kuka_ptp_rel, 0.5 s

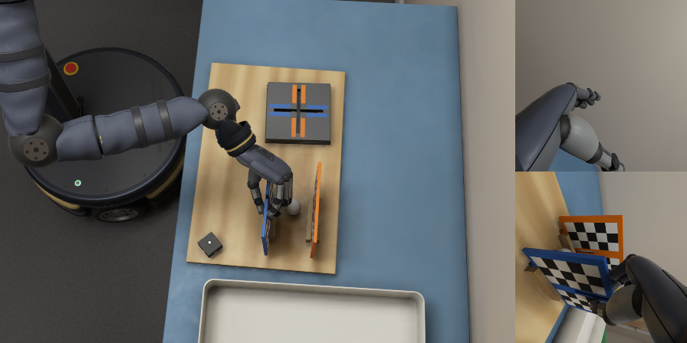R joints -9 43 -2 99 -12 -67 19, 431 -573 118, -17 -69 -70, 97 -23 0, 3, tips 16 35 124, 21 53 125, 4 52 125, -13 51 122, -28 51 109. L joints 1 15 -13 116 32 -19 80, 553 89 354, 46 -88 11, -89 -46 3, 96, tips 15 12 123, 21 -106 124, 4 -106 125, -13 -107 122, -28 -104 102. Torso joints 840. Camera 369 -984 1375, 4 36 -93, 99 -15 -2

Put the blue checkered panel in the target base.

R: PTP_REL {A1 -0.18, A2 2.66, A3 3.11, A4 5.87, A5 4.44, A6 -5.63, A7 -3.24}
R: GRIP(0.0)
R: SET_thumb({thumb_x -0.7, thumb_y 2.6, thumb_z -1.4})
R: SET_index({index_x -0.8, index_y -2.2, index_z -0.9})
R: SET_middle({middle_x -0.2, middle_y -1.8, middle_z -0.7})
R: SET_little({little_x -0.1, little_y -0.9, little_z 0.0})
